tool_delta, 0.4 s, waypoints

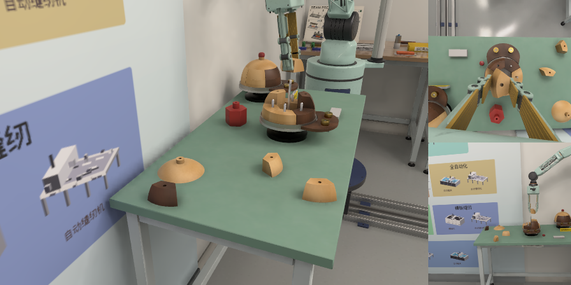R 246 260 1161, 14 98 -11, -53 -1 -85, 47. Base. Camera 512, -1 43 90, 100 2 0

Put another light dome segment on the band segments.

R490465562505503486491 B500500500
